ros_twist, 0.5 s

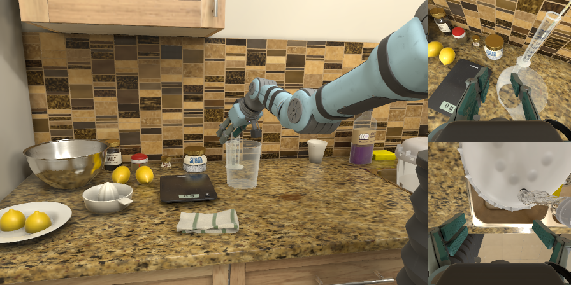R 521 -388 211, 0 0 -100, 0 -100 0, 120. L 704 330 182, 72 22 -66, 35 -93 7, 45. Camera -280 552 401, 96 -17 -24, -17 -99 2

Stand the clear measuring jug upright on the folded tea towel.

right_twist: {linear: {x: 0.000, y: 0.000, z: 0.000}, angular: {x: 0.00, y: 0.00, z: 0.00}}
right_gripper: {position: 0.120}
left_twist: {linear: {x: 0.012, y: 0.003, z: -0.082}, angular: {x: 0.01, y: 0.00, z: 0.00}}
left_gripper: {position: 0.045}
